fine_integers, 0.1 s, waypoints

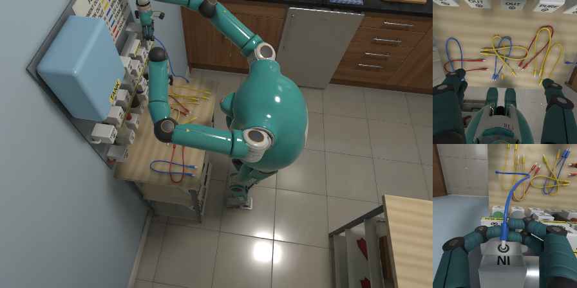R 562 -269 1216, 0 1 -100, -11 99 1, 6, tips 0 -13 130, 12 12 131, -12 9 131. L 439 -13 1115, 0 0 -100, 0 -100 0, 126, tips 0 75 145, 12 -74 147, -12 -74 147. Base. Camera 94 749 2109, 7 -48 -88, -99 -15 0
56230,-26882,121572,1755,-31328,-97,595,0,-1263,12951,1151,1170,13110,-1151,913,13123,43918,-1256,111532,-31403,-28,-38,12610,0,7513,14545,1152,-7407,14654,-1151,-7407,14654,0,0,0

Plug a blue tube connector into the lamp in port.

56388,-26883,121561,1748,-31325,-91,0,0,-46,12052,1151,324,12657,-1151,8,12709,43855,-1212,111458,-31406,-28,-38,12610,0,7513,14545,1151,-7407,14654,-1152,-7407,14654,-6,-32,0
